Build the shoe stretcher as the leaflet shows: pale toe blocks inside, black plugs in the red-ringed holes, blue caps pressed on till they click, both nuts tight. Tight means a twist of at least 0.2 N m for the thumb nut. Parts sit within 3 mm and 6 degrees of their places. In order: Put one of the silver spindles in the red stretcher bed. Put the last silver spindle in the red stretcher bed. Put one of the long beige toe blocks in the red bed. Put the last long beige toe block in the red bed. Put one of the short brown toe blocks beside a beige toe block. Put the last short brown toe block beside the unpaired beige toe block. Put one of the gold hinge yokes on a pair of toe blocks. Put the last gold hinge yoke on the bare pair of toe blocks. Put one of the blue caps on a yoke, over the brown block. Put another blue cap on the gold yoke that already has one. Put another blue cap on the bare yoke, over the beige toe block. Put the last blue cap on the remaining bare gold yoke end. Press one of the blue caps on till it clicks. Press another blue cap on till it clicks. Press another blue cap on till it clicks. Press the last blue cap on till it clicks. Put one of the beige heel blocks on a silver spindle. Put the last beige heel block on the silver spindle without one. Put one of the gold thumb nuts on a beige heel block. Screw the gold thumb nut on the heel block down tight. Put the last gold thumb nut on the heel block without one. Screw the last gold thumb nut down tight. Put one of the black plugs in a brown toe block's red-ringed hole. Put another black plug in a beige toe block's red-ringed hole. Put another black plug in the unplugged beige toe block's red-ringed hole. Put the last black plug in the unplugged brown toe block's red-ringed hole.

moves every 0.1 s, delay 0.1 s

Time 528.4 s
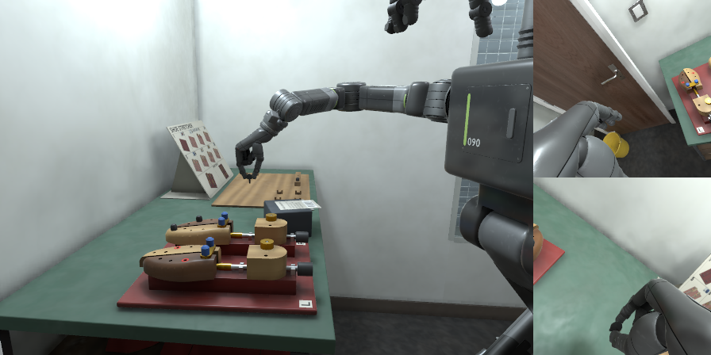C512 R487553494501600500402501518003t515533624i516559626m506544568r490541560l478540554e570497546 L551479355500600500597500526096t515512623i521394624m504394625r487393622l472396602e608466299

R480500443500498501500e459495462
R480500443500498501500e462494460
R479499443500497501500
R480500444500497500500
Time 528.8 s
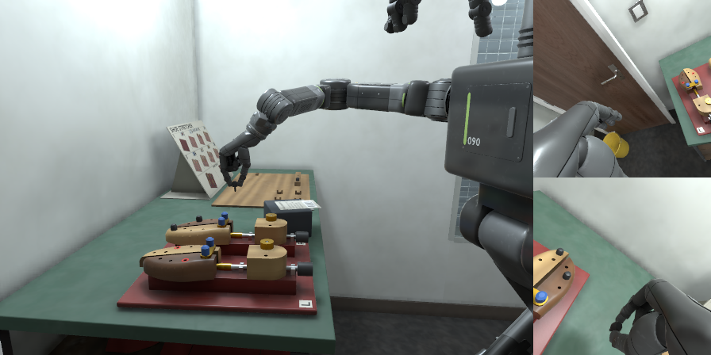C512 R478553472500600500401500515003t515533624i516559626m506544568r490541560l478540554e554495532 L551479355500600500597500526096t515512623i521394624m504394625r487393622l472396602e609465299

R480498444
R480499445500498500500
R480499444500498501500e476501448
R480499444500497501500e480501447
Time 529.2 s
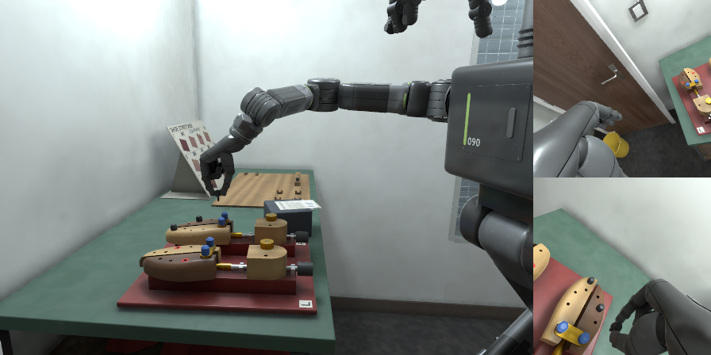C512 R470553449501600500401501512003t515533624i516559626m506544568r490541560l478540554e542496514 L551479355500600500597500526096t515512623i521394624m504394625r487393622l472396602e608466299

R480499445e483500443
R480499445500498501500
R480501445500498501500t501508499i501493498
R481508447499497501500t501508498i501492497m500500499
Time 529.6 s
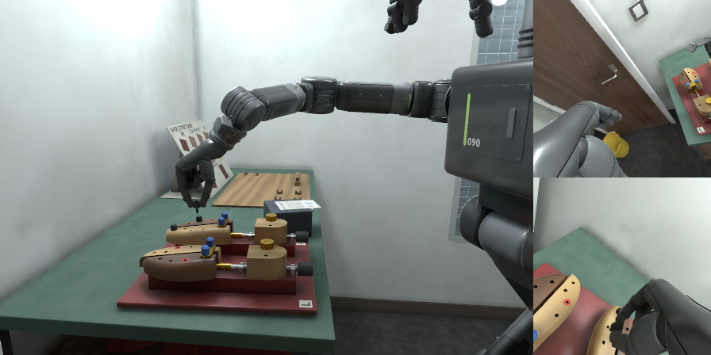C512 R462553427501600501400500509003t515533624i516559626m506544568r490541560l478540554e535496491 L551479355500600500597500526096t515512623i521394624m504394625r487393622l472396602e609466299

R483516452r500500499l501501499
R489522469500499501500m500500498r500501499
R495523486
R498516499i501492498
